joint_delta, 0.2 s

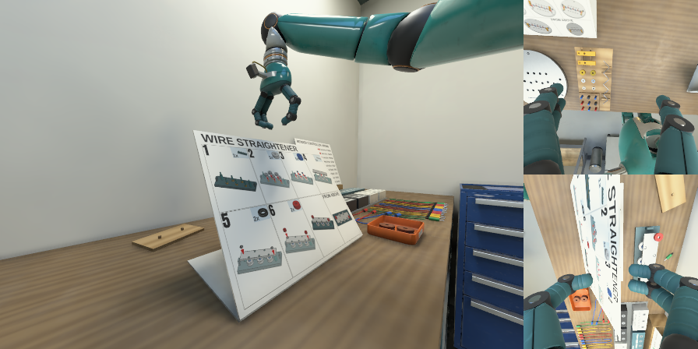R joints 117 81 -75 78 107 -111 26, 488 -382 299, 0 -1 -100, 100 1 0, 44, tips 0 -31 130, 12 30 130, -12 30 131. L joints 133 69 -84 71 -65 115 -55, 488 283 376, 0 0 -100, 0 -100 0, 126, tips 0 75 145, 12 -74 147, -12 -74 147. Torso joints 460. Base. Head -41 2. Camera 175 -60 195, 75 -66 -4, -66 -75 0

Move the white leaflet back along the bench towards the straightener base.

R532533490590543498569501t500500500i500501501m500500500 L501500500500500501500500 B500500500 E501500
